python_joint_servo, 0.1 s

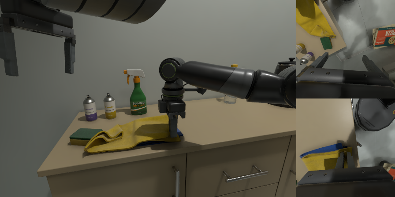R joints 16 -8 85 -7 -100 -34, 484 -158 34, 0 0 -100, -62 78 0, 9. L joints 58 -5 61 -5 -112 26, 667 103 266, 10 11 -99, -21 97 9, 110. Torso joints 839. Camera 299 244 286, 55 -79 -29, -83 -56 -4
right.servo_j([0.275, -0.136, 1.488, -0.126, -1.754, -0.590])
right.gripper.move(0.009)
left.servo_j([1.006, -0.087, 1.071, -0.085, -1.960, 0.456])
left.gripper.move(0.110)
torso.move(0.839)

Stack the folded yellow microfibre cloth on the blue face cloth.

right.servo_j([0.280, -0.131, 1.483, -0.120, -1.754, -0.588])
right.gripper.move(0.008)
left.servo_j([1.007, -0.087, 1.070, -0.085, -1.960, 0.457])
